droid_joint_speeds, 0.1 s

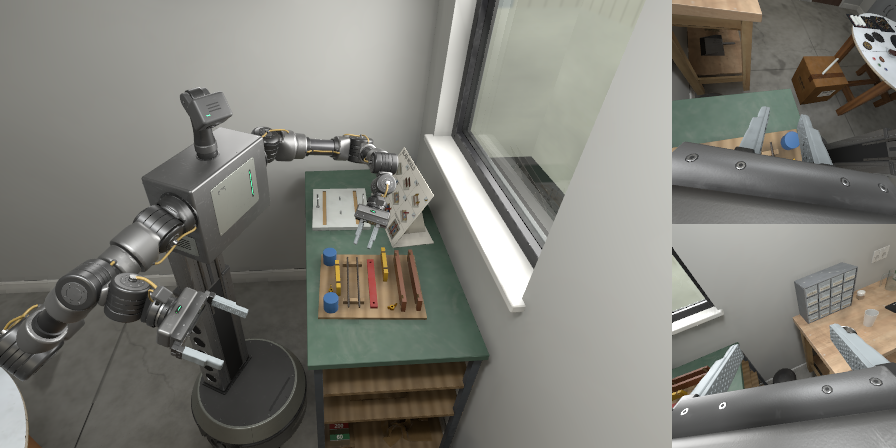R joints -27 79 74 133 -65 -5 -65, 460 -474 557, 93 21 -31, 21 -98 -1, 110. L joints 69 48 -60 108 -63 19 -112, 503 142 325, -1 -78 -62, -99 -6 10, 36. Torso joints 928. Base. Camera 853 -840 1229, -33 71 -62, 91 42 0

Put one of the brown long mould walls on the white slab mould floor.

[0.00, 0.00, 0.00, 0.00, 0.00, 0.00, 0.00, 0.00, -0.06, 0.03, -0.22, -0.74, -0.01, 0.04, -0.65, 0.67, 0.000, 0.000, 0.000, 0.00]
